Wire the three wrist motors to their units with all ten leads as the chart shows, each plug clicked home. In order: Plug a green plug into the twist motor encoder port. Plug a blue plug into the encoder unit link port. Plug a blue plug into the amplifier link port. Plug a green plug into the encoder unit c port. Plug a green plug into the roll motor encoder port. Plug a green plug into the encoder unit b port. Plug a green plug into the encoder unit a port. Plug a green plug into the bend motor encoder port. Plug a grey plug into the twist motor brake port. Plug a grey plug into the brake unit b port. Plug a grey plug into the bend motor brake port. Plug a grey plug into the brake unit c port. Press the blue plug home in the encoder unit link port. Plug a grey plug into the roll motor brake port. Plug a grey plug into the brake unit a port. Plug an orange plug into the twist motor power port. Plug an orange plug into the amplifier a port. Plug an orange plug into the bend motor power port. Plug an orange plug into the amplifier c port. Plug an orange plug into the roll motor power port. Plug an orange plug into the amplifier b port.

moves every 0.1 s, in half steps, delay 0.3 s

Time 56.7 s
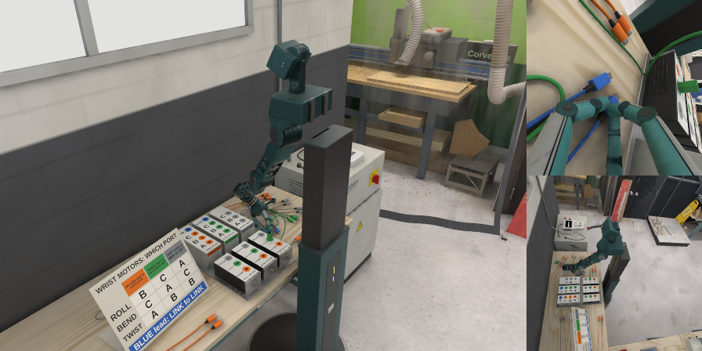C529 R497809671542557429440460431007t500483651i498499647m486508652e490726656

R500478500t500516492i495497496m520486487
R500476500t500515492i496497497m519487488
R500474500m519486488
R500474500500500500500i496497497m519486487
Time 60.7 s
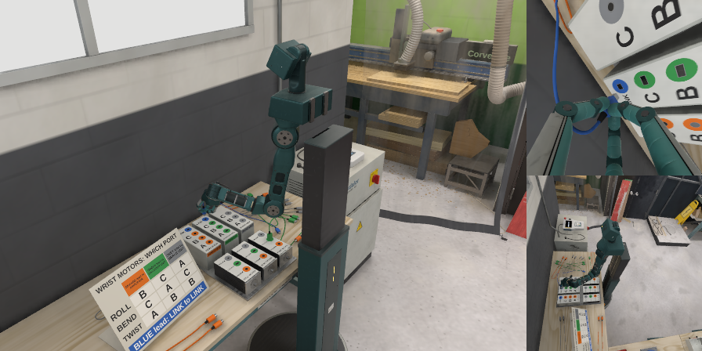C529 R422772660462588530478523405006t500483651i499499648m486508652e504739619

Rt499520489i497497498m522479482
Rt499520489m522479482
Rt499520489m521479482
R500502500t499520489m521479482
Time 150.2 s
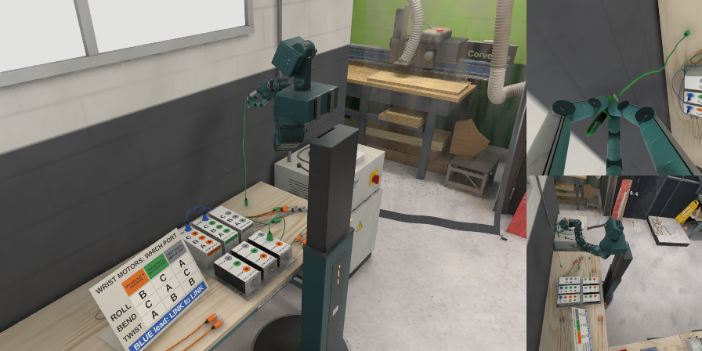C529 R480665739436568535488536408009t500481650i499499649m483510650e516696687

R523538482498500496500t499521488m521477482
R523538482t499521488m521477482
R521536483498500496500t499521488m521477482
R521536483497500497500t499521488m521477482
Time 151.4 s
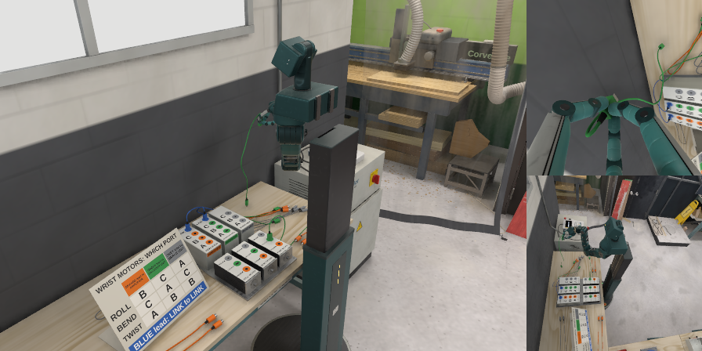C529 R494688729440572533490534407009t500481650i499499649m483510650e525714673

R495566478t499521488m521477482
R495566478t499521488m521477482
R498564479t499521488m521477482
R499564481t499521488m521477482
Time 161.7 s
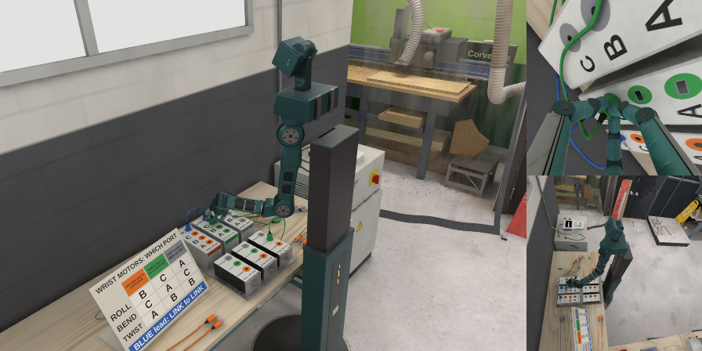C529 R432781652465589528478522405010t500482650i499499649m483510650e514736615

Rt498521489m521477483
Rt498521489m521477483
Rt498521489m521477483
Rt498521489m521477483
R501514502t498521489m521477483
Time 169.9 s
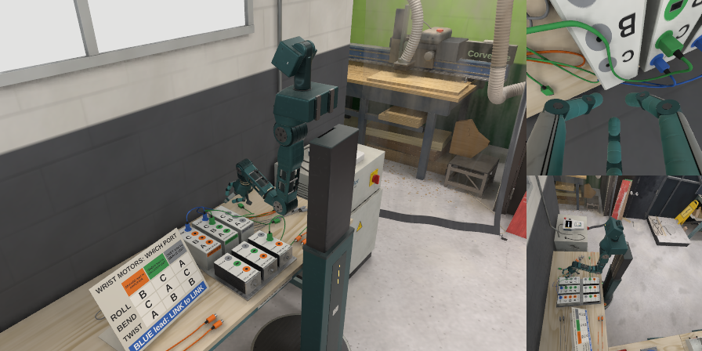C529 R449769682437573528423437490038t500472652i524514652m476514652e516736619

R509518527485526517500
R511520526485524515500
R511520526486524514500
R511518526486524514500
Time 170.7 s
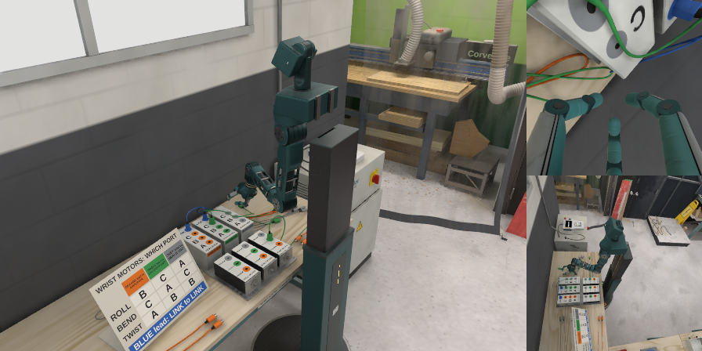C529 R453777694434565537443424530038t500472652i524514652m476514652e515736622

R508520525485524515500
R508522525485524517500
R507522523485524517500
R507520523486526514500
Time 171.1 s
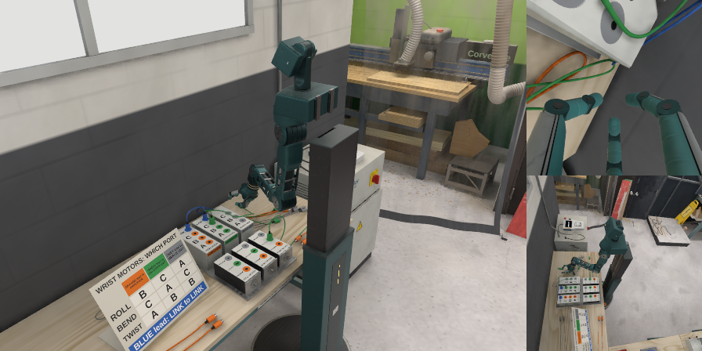C529 R454780699433561542458422547038t500472652i524514652m476514652e515736625

R509522522486526514500
R509524522486524514500
R509522522485524517500
R508520525485524517500
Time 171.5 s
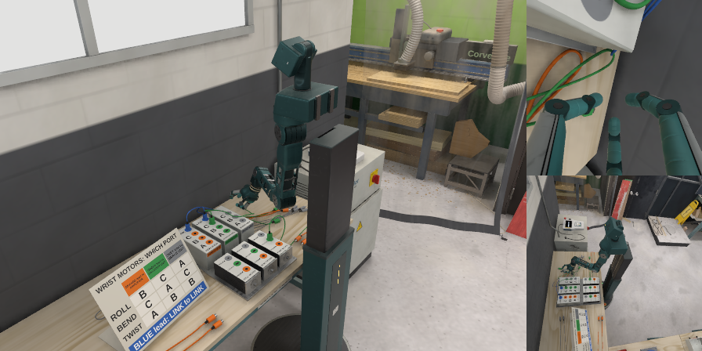C529 R456785705435558548478424561038t500472652i524514652m476514652e515736627

R510522524486524514500
R509520522488524514500
R505512513493516509500
hold
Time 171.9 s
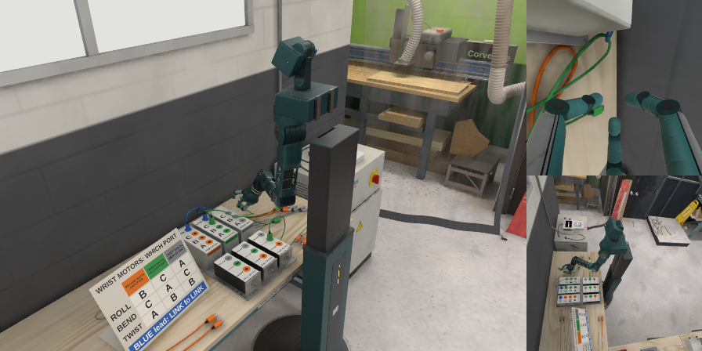C529 R457790710437556554498430571038t500472652i524514652m476514652e515735630

hold
hold
hold
R504510509493510505500
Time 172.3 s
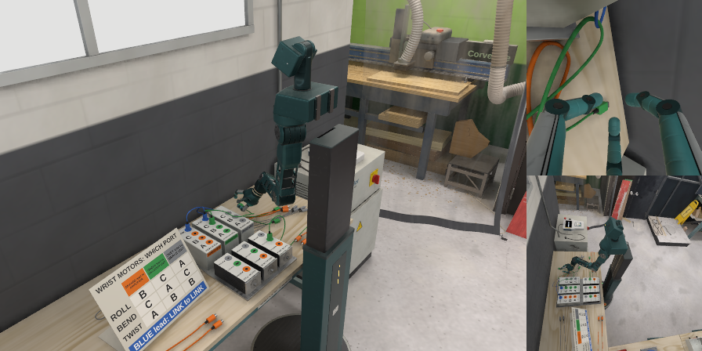C529 R459792713440555558511434575038t500472652i524514652m476514652e515735632

R508518518488520512500
R511520521485524515500
R511518521486524514500
R512518523486526514500
R512520523486526514500
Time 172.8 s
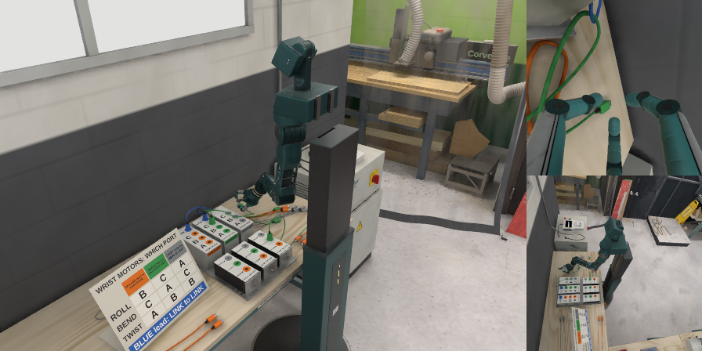C529 R460794715442555559519438576038t500472652i524514652m476514652e515734633

R512520523486526514500
R509518522488526514500
R508514514489520511500
R506508508493512505500
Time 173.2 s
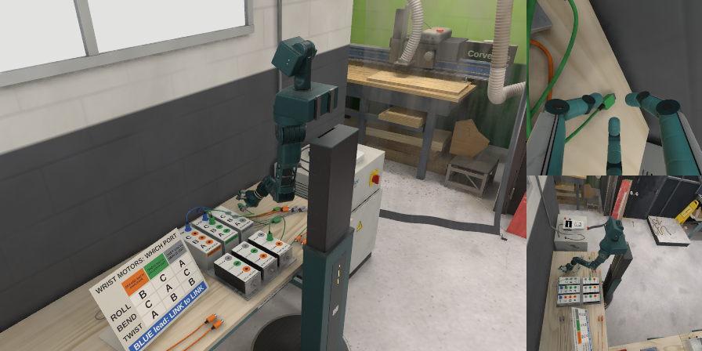C529 R462798720447556564539450577038t500472652i524514652m476514652e515733637

hold
R500500500498500501500
R500500500
R500500500500500500500
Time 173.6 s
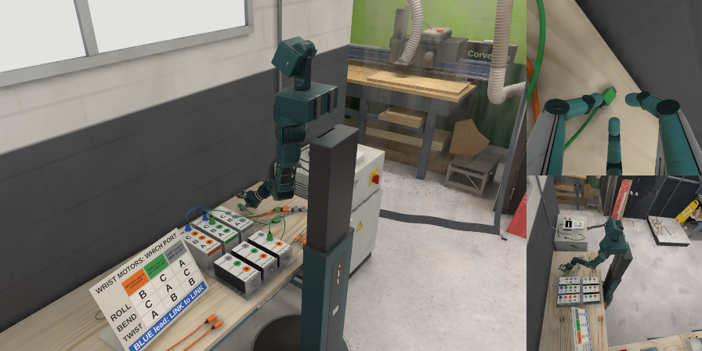C529 R464801724453557567554459573038t500472652i524514652m476514652e514733640

R500500500
hold
R498504501
R496508502
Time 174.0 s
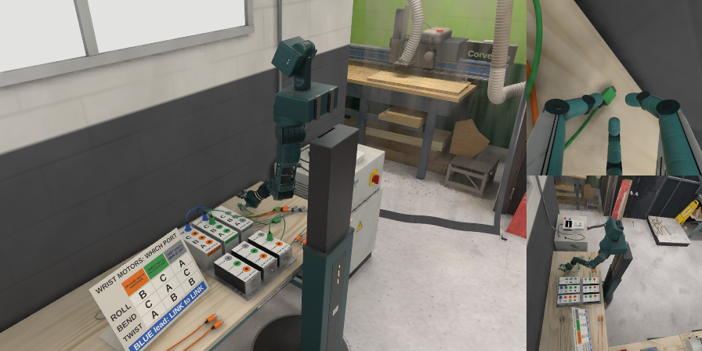C529 R464801724453557567554459573038t500472652i524514652m476514652e514732640

R496508502
R497508503
R499510503500502500500
R498510501
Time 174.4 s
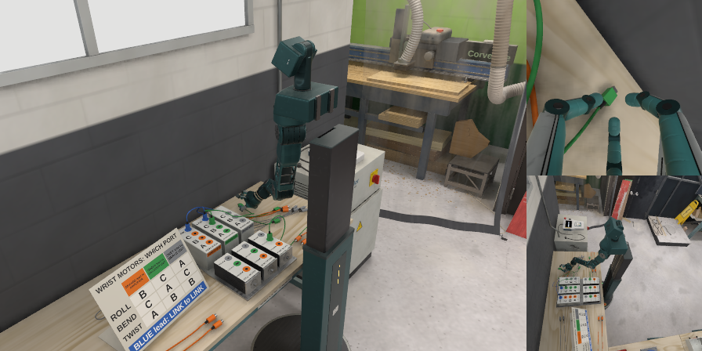C529 R464803724453557567554459573038t500472652i524514652m476514652e514732641

R498510501
R497510503
R497510503
R496508502
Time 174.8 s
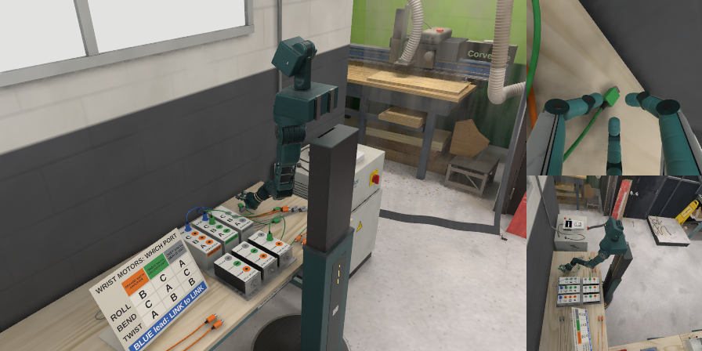C529 R463805724453557567555459573038t500472652i524514652m476514652e514732643

R495506504
R496504506
R495500509
R495500509
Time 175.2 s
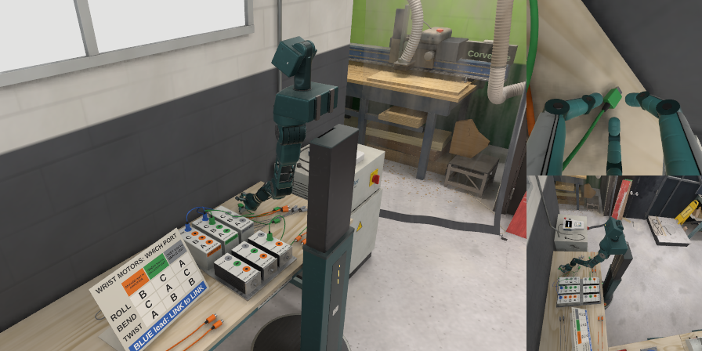C529 R462806725453557567555459573038t500472652i524514652m476514652e513731645

R495500509
R495500509
R493500509
R492500508
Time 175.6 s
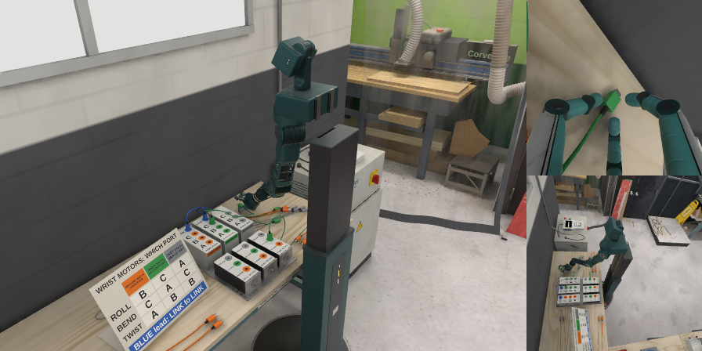C529 R461807727453557567555459573038t500472652i524514652m476514652e512729648

R494502507
R494502507
R496502506
R499504503
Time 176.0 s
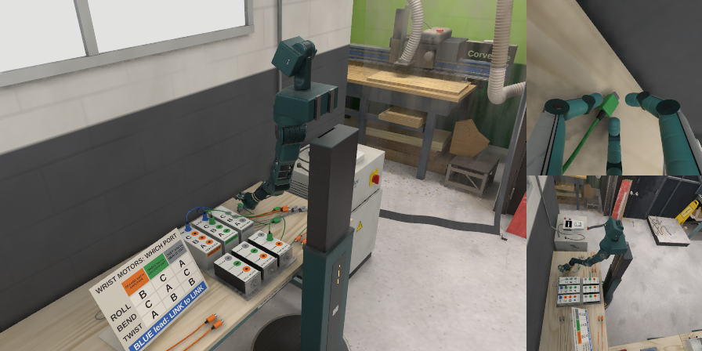C529 R460807728453557567555459573038t500472652i524514652m476514652e511728651

R500504500
R500502500
R500502500
R500504500
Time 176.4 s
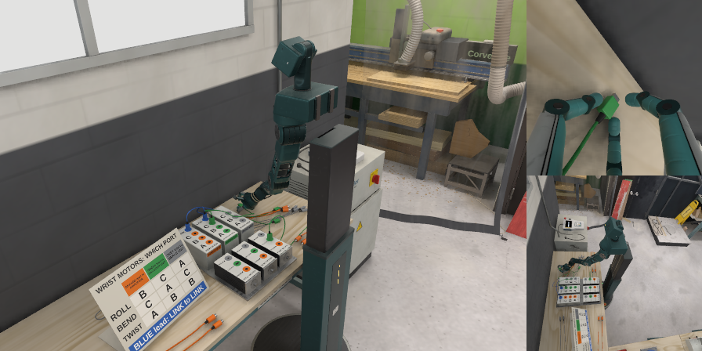C529 R459808729453557567555459573038t500472652i524514652m476514652e510727653

hold
R500504500
R500504500
R500504500
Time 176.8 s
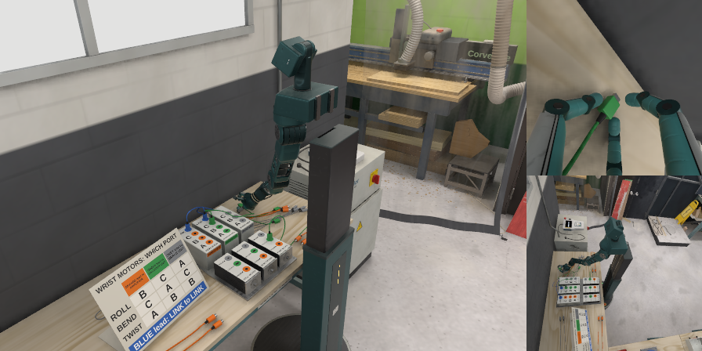C529 R459808729453557567555459573038t500472652i524514652m476514652e510726654

R500500500t500500501
hold
hold
hold
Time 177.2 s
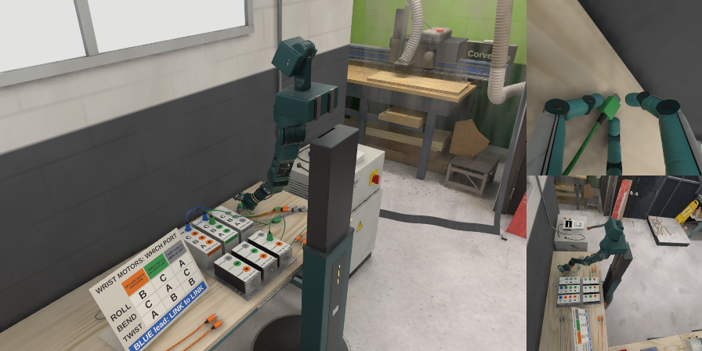C529 R459809729453557567555459573038t500473652i524514652m476514652e509725655

Rt500499500
hold
Rt500501500i499500500
Rt500505500i496498500m503498500
R502500499
Rt500505500i496498500m503498500
Rt500505500i496498500m503498500
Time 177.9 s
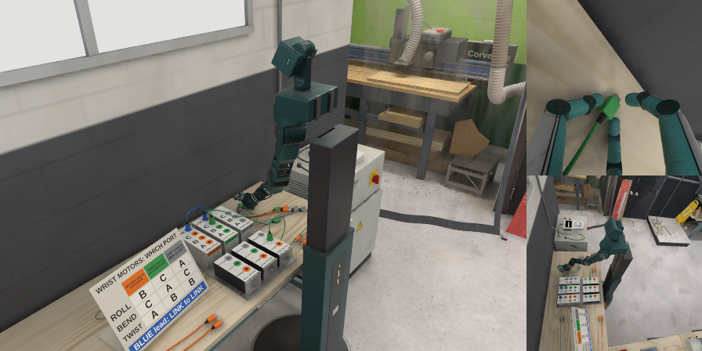C529 R459808729453557567555459573037t500473652i523513652m477514652e509726655

Rt500505500i496498500m503498500
Rt500503500i496498500m501500500
Rt500499500i496498500m499500500
Ri496498500
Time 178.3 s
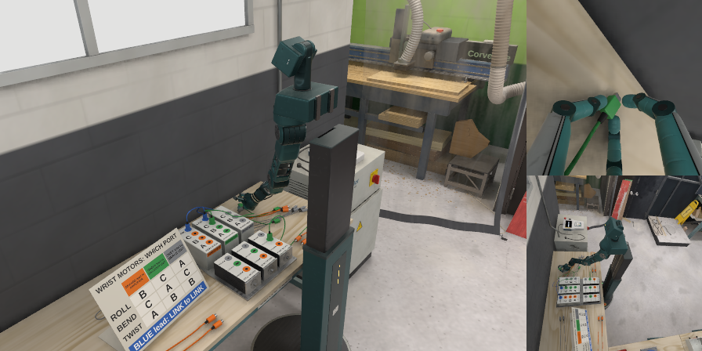C529 R460808729453557567555459573027t500480653i519511652m480512652e510726655

Ri496498500
Ri496498500
Ri496498500
Ri496498500
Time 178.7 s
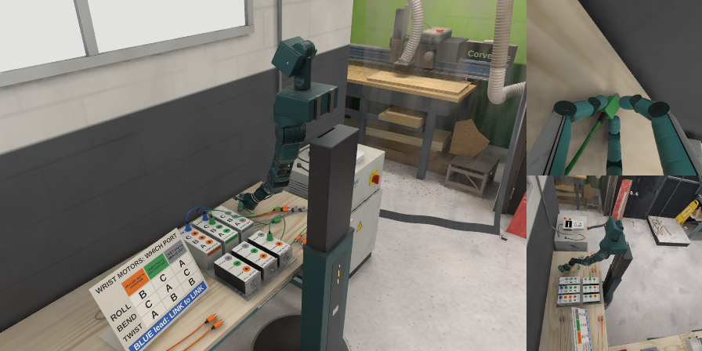C529 R460808729453557567555459573024t500479653i514508652m479512653e510726655

Ri496498500
Ri496498500
Ri496497500
Ri496497500
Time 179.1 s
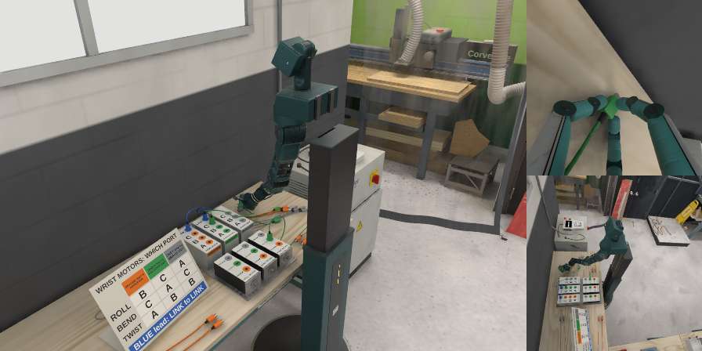C529 R460808729453557567555459573021t500479653i510506652m479512653e510726655

Rt500508497i492495495m509495496
Rt500517492i483490487m520488490
Rt500524488i476486479m528484483
Rt500521489i481489484m525485485
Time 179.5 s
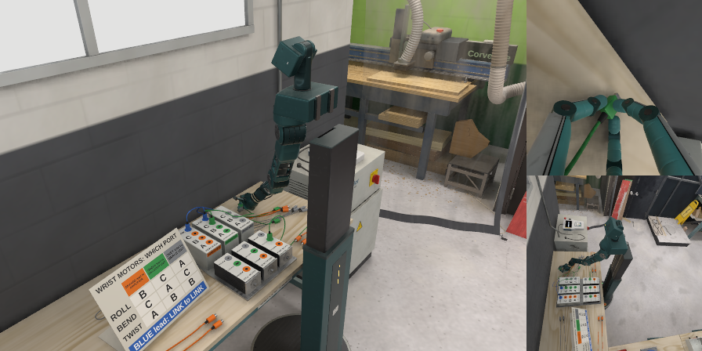C529 R460808729453557567555459573017t500479653i505503653m479512652e510726655

R499502498t500517491i487493490m519489489
Rt500519490i486492489m522487487
Rt500521489i484491487m524486485
R499500498t500522488i483490486m526485484
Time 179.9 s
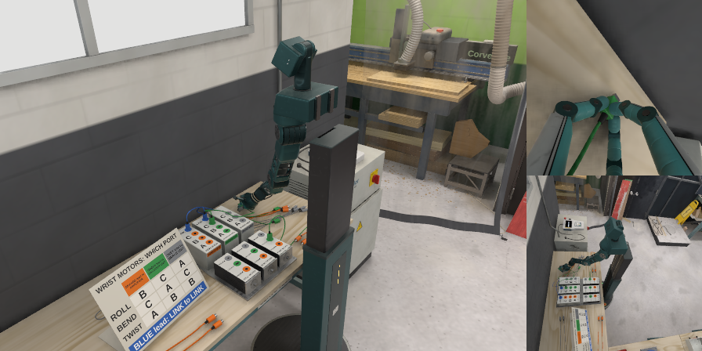C529 R459808730453557567555459573009t500482652i500500649m482510651e510726655

R499494498
R499486498500500500500
R500480500t500519490i488493491m522486487
R500476500t500516492i493496495m518488490
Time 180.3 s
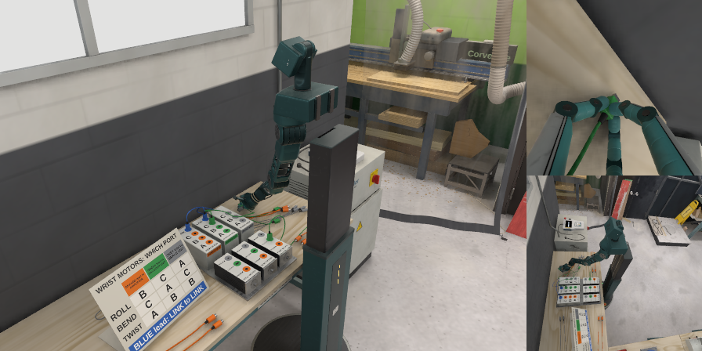C529 R459808729453557567555459573009t500482652i500500648m482510651e510726654

R501474502m518488490
R500474500m518488489
R500474500i493496495m518487489
R499476498m518487489
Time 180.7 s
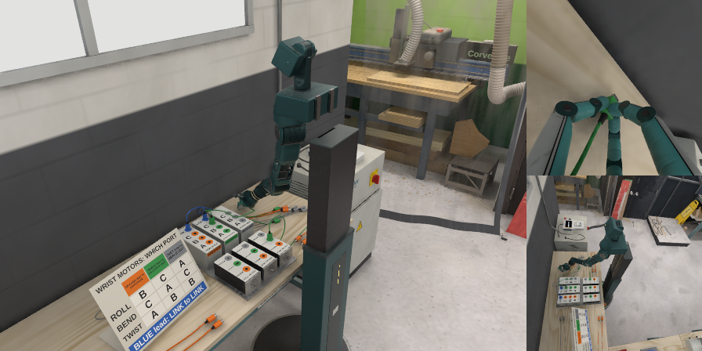C529 R459804729453557567555459573010t500482652i499500648m482510652e511728650

R498478494504494500500i494496496m518487489
R494478492511488500500m518487489
R491474484516482502500t500517491i494496496m518487489
R488468477520478502500i494496496m518486489
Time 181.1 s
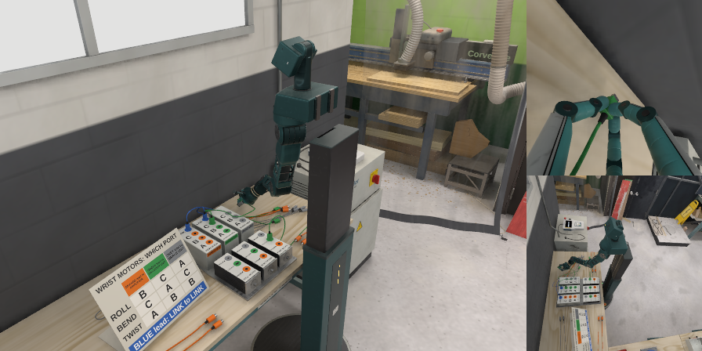C529 R459798729453557567555459573010t500482652i499500648m482510652e512730646

R488464472522476502500i495496496m518486488
R488462472522474500500m518486488
R487462473522476500500m518486488
R487462475522476502500i495496497m518486489
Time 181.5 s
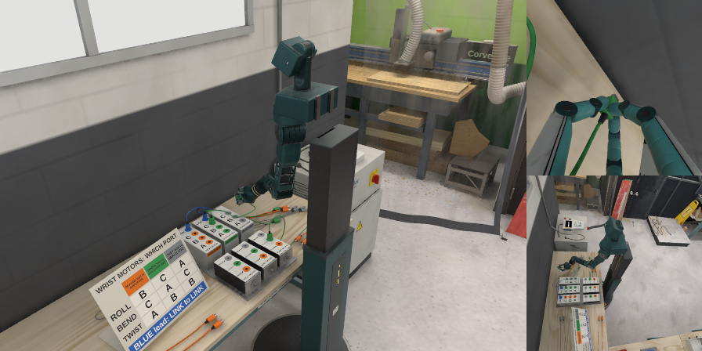C529 R457792725443548567545450574010t500482652i500500648m482510652e513732641

R488462472522476502500i495497497m518486488
R488462472522476500500i496497497m518485488
R487462473523476499500t499517491i496497497m518485488
R487462475523476499500t499517491i496497497m518485488
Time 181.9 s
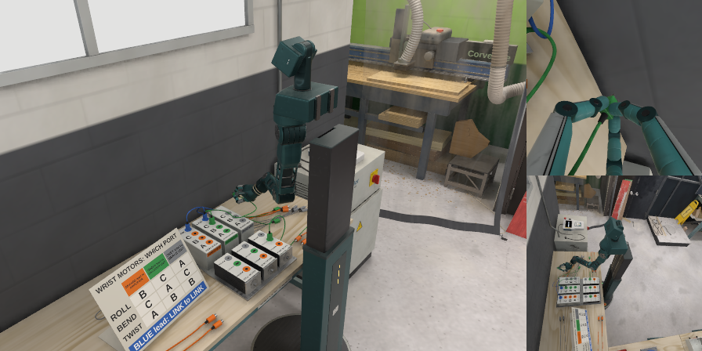C529 R454784719431538562532438572009t500482652i500500649m482510651e515734635

R489462474523476499500t499517491i496497498m518485489
R490464476523478497500t499517491i496497498m518485488
R488466477523478497500t499517491i496497498m518484488
R486464478523478497500t499518491i497497498m518484488
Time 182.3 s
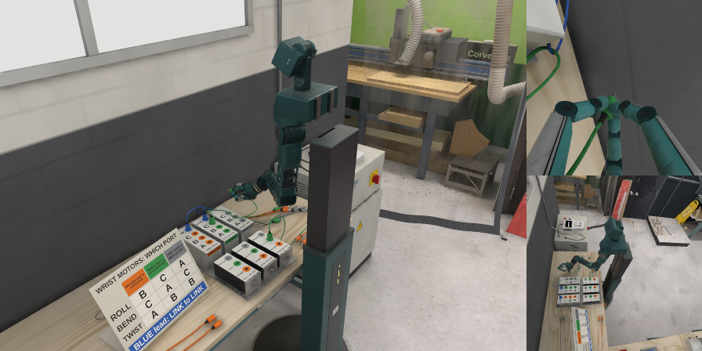C529 R451775713421528555519427565009t500482652i500500649m482510651e516735631

R486466478524476496500t499518491i497497498m518484488
R486468478524476496500t499518491i497497498m518484488
R485470480524478496500t499518491i497497498m518484488
R483470481524478494500i497497498m518484488
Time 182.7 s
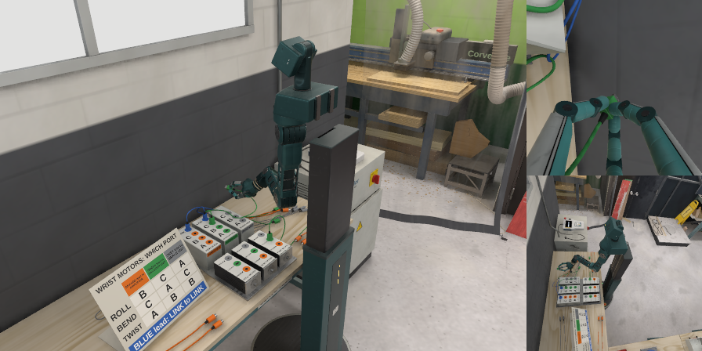C529 R449768708414522545507416554009t500482652i500500649m482510651e517736628

R483474481524478494500i497497498m518484488
R482476484524478494500t499518490i497497498m518484487
R480480484523480493500t499518490i497497498m518483487
R479482485522480491500t499518490i497497498m518483487
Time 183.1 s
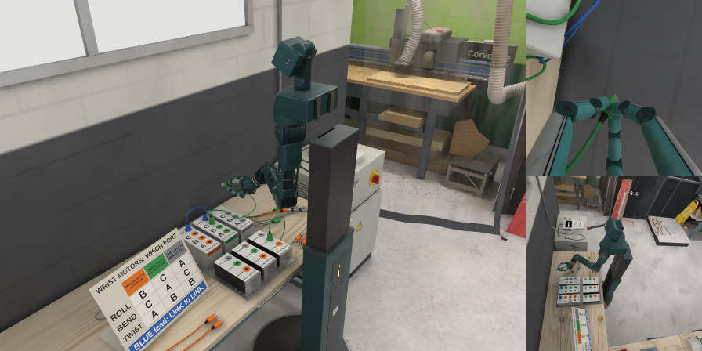C529 R446761703408518534496408539009t500482652i500500649m482510651e517736627

R478486488521478489500t499518490i497497498m518483487
R476490488521478489500t499518490i497498498m518483487
R472492490523480488500t499518490i497498498m518483487
R470496491522480486500t499518490m518483487
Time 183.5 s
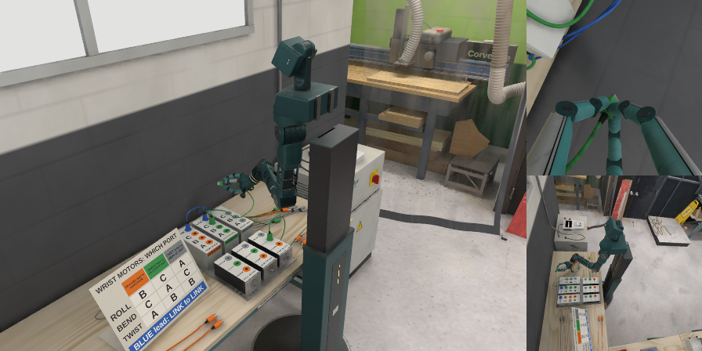C529 R441757699404519522486403521009t500482652i500500649m482510651e516735628

R468498492520480485500t499518490m518483487
R466502492520480485500t499518490i498498498m518483487
R464504491522480484500t499519490i498498498m518483487
R462504492521482483500t499519490i498498499m518483487
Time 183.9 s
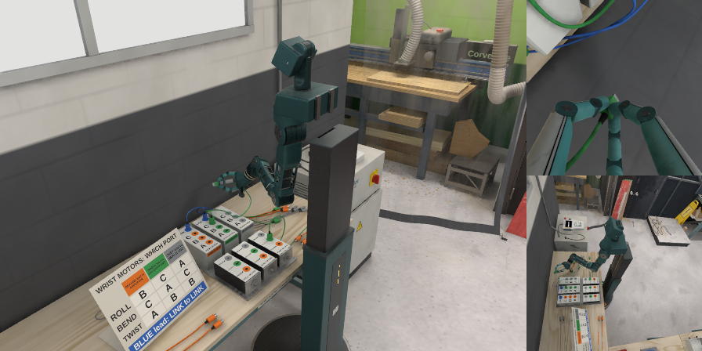C529 R435756697404525511475403502009t500482652i500500649m482510651e513735631

R459504491521482483500t499519490i497498499m518482487
R460504488521482483500t499519490m518482487
R460504488518482482500t499519490m518482487
R460502488518482482500t499519489i498498498m518482486
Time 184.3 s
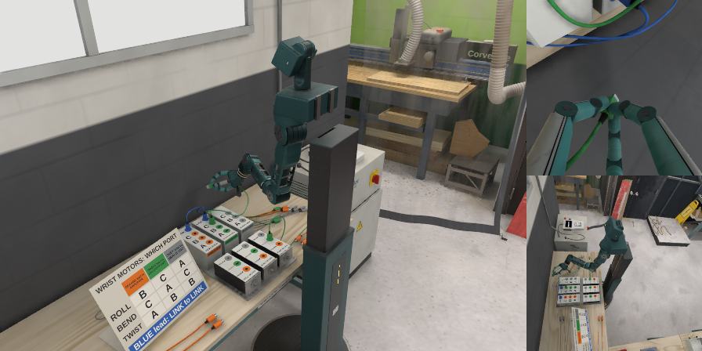C529 R428757695407535502465408484009t500482652i500500649m482510651e509733635

R462502486520482481500t499519489i498498498m519482486
R463502485520484481500t499519489m519482486
R465502484520484481500t499519490i498498499m519482486
R470500484518486482500t499519490i498498499m519482486
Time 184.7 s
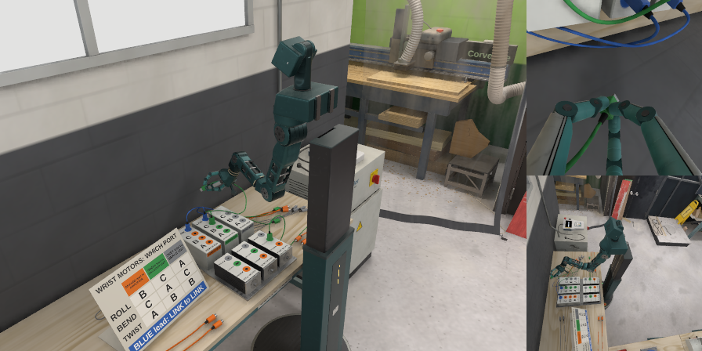C529 R419758692412548495457417465009t500483652i500500649m482510651e503732638

R483500490512492488500t499519490i498498499m519482486
Rt499519490m519482486
Rt499519490m519482486
Rt499519490m519482486
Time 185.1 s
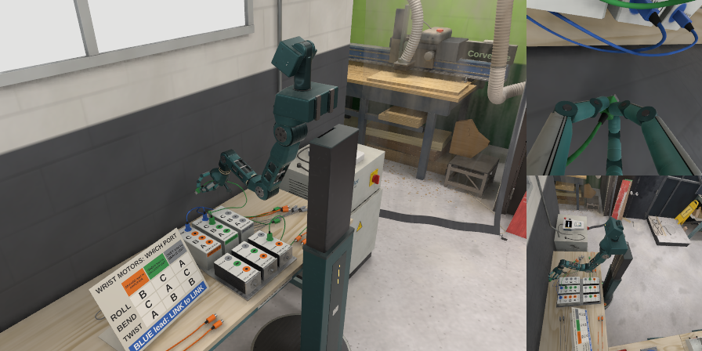C529 R413759689420559494451429449009t500483652i500500649m482510651e496730639

Rt499519490m519482486
R497498499502498499500t499519490m519482486
R485498491509492490500t499519490m519482486
R473496483516488482500t499519490m519482486
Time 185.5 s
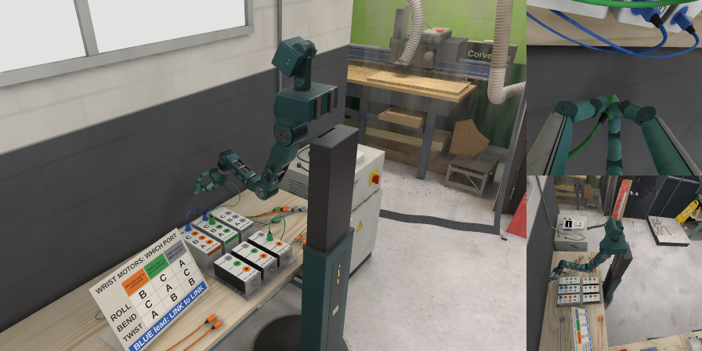C529 R413759689420560494451430449009t500483652i500500649m482510651e496729639

R468496476519486479500t499519490m519482486
R472496475521486478500t499519490m519482486
R474494474522488480500t499519490m519482486
R477492471522488480500t499519490m519482486
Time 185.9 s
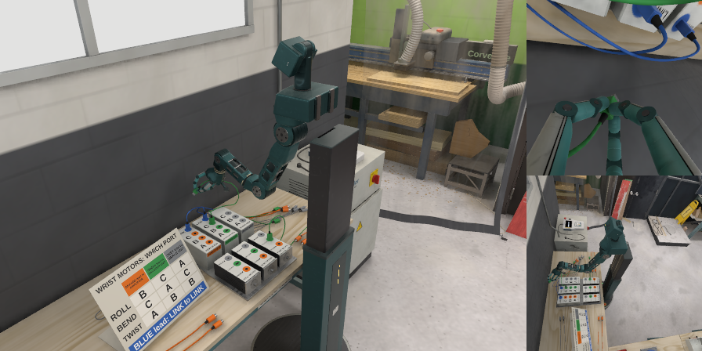C529 R410759687426567495449438440009t500483652i500500649m482510651e492728639

R480490467522488480500t499519490m519482486
R484488466521488478500t499519490m519482486
R488488462523490477500t499519490m519482486
R492488456524490479500t499519490m519482486
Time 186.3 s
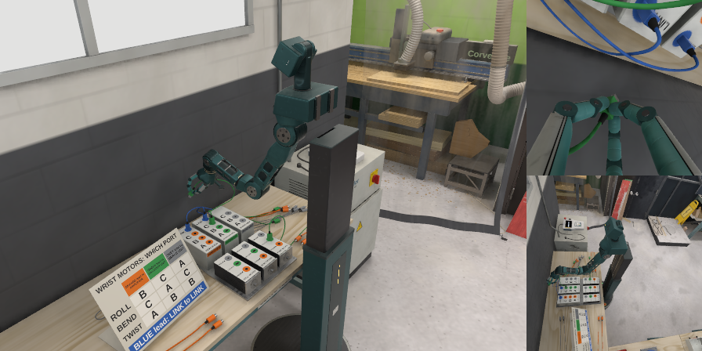C529 R405758681437578500447457427009t500483652i500500649m482510651e486726636

R495486450522488480500t499519490m519482486
R497488447522488480500t499519490m519482486
R504488442522488480500t499519490m519482486
R511490437522488480500t499519490m519482486
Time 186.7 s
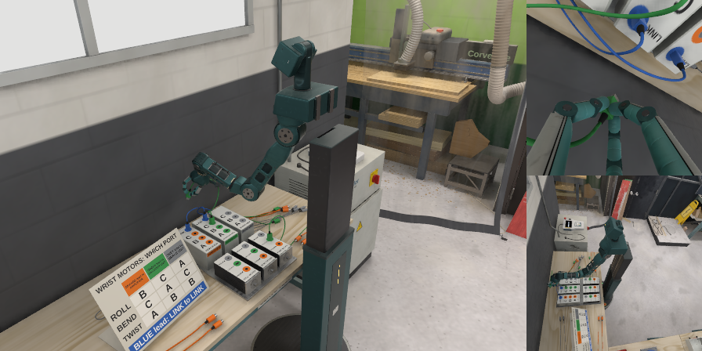C529 R403756672450586509448479417009t500483652i500500649m482510651e481725631

R516494435520488481500t499519490m519482486
R520498433519488483500t499520489i497498498m520481485
R523500434517488484500t499520489m520481485
R521502437514488488500t499520489m520481485
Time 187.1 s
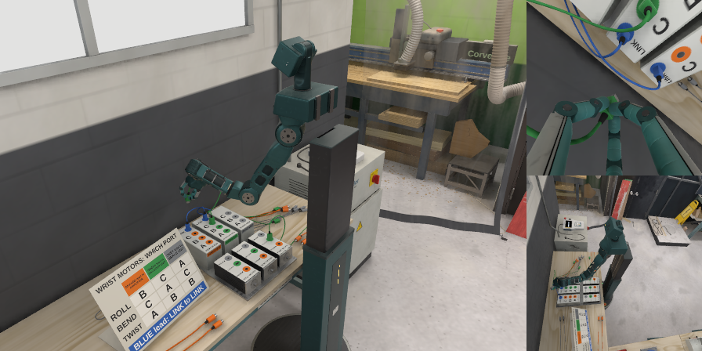C529 R405753660461590520454500411009t500483652i500500649m482510651e479725623

R521504435511488491500t499520489m520481485
R517508432510486492500t499520489m520481485
R508510432508482494500t499520489m520481484
R502508436508482499500t499520489m520481484
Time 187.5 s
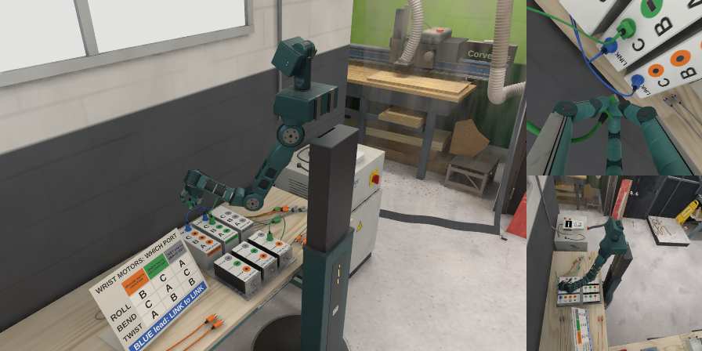C529 R409753647468591528463515408009t500483651i500500649m482510651e482728615

R499506451504486500500t499519490m520481485
R500506470503492501500t499519489m520481485
R499504487500496500500t499520489m520481485
Rt499520489m520481485
